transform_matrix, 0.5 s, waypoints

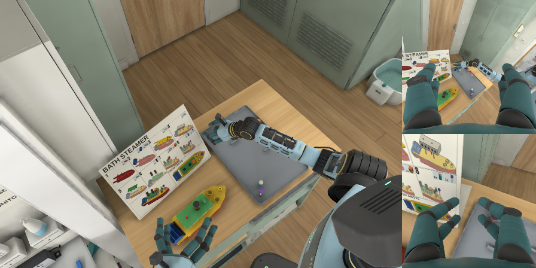R 584 -395 146, 76 -3 -65, -4 -100 -1, 32, tips 19 -25 131, 19 24 131, -19 25 131, -19 -24 131. L 415 73 493, 25 -95 -18, -87 -30 38, 112, tips 19 66 131, 19 -66 131, -19 -66 131, -19 66 131. Base. Camera 254 215 1241, 28 -45 -85, -89 -45 -6
right matrix: 0.645 -0.045 0.763 0.584 -0.033 -0.999 -0.031 -0.395 0.763 -0.006 -0.646 0.146; gripper: 0.032; thumb: 0.019 -0.025 0.131; index: 0.019 0.024 0.131; middle: -0.019 0.025 0.131; ring: -0.019 -0.024 0.131
left matrix: 0.416 -0.874 0.251 0.415 -0.063 -0.303 -0.951 0.073 0.907 0.379 -0.181 0.493; gripper: 0.112; thumb: 0.019 0.066 0.131; index: 0.019 -0.066 0.131; middle: -0.019 -0.066 0.131; ring: -0.019 0.066 0.131
base: 0.000 0.000 0.000

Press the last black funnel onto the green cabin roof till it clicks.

right matrix: 0.629 -0.144 0.764 0.603 -0.088 -0.990 -0.113 -0.475 0.772 0.004 -0.635 0.111
left matrix: 0.415 -0.875 0.250 0.416 -0.063 -0.302 -0.951 0.073 0.908 0.379 -0.180 0.493
